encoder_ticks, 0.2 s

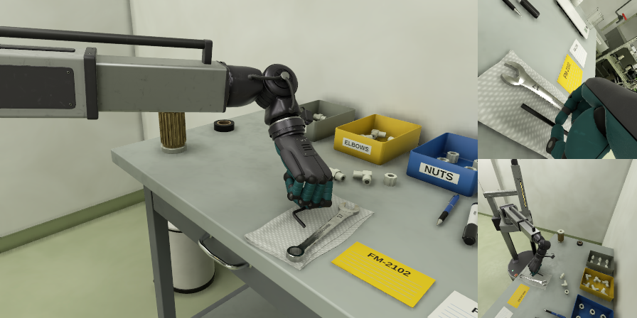R joints -22 84 183 -38 -81 72, 720 151 21, -13 -11 -98, 66 -75 0, 0, tips 17 40 104, 19 54 103, 6 33 77, -8 30 69, -17 31 62. Torso joints 685. Camera 648 -445 386, -7 91 -41, 100 8 0
1800,3009,183,1614,1121,2864,0,17,40,104,19,54,103,6,33,77,-8,30,69,-17,31,62,685

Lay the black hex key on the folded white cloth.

1800,3004,183,1613,1126,2867,0,17,43,102,19,52,102,6,33,77,-9,30,68,-16,31,63,685
